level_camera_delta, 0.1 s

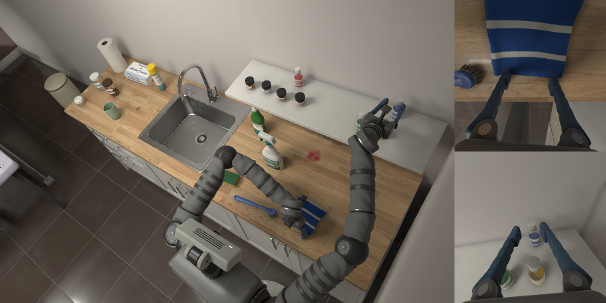R 355 1090 835, 59 28 76, 79 0 -61, 44. L -55 1599 600, -1 100 0, 70 1 -72, 88. Camera 2527, -19 81 55, 97 23 0

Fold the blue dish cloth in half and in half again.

R500500500500500500500 L499503500500500500503
